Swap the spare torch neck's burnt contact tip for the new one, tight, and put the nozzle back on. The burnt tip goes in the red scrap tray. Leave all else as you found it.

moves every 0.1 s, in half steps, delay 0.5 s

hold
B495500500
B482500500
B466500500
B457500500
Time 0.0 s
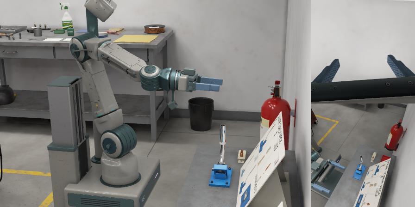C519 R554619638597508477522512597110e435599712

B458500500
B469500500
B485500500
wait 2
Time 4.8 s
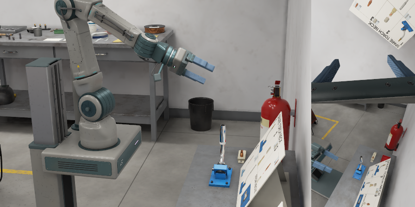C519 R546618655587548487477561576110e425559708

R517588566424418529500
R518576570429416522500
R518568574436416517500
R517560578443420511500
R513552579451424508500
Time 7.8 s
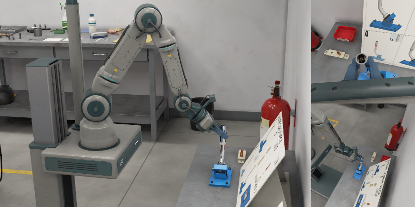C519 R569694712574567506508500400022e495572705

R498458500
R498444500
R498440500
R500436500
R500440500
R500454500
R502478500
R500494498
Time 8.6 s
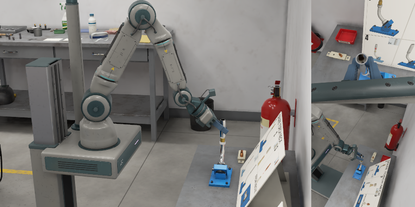C519 R569687712574567506508500400022e488568705

hold
hold
R505500528500494500500
R509504557500488500500
R514512583500484500500
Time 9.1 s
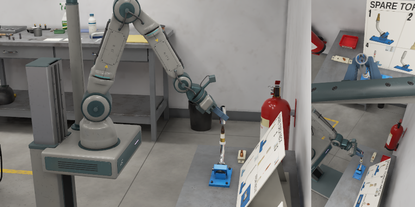C519 R569674712574567506508500400022e476562704

R515526593500480500500
R514550583500482500500
R511572565502486500500
R505588540502492500500
R501598518
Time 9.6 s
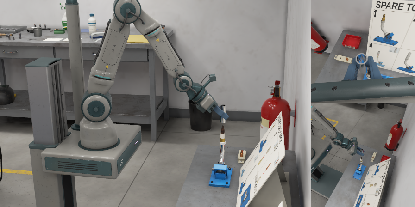C519 R570674717574567509512500401022e477563705

R501602506500498498500
R500604500
R500602498500500500500
R500598498
R500582500
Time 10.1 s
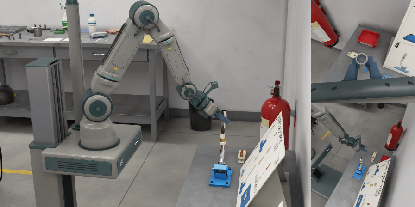C519 R573689736572567519525500403022e493571712

R498564500
R498540498
R498526498
R500518498
R500516500e508516509
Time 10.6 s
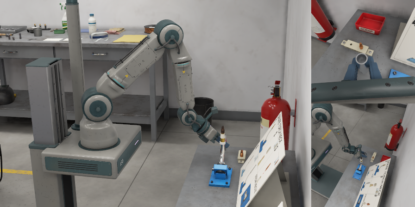C519 R574717737572566519526500403022e515591716

R500510500
hold
hold
R500500500500500500500
hold
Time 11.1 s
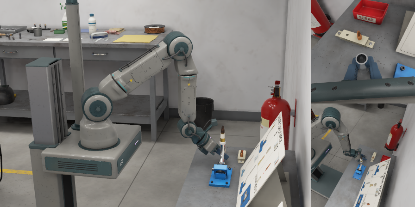C519 R573728737572567520526500403022e523601718

hold
hold
R500500500500500500522
hold
hold
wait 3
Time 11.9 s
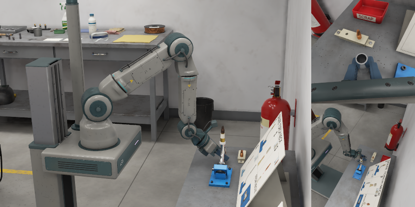C519 R573729737572566519526500403022e523602719

R500474500
R500446500500500502500
R498418498501500504500
R497406494497500507496
R496400487494500515500
R492400479492500524497
R492400475489500530500
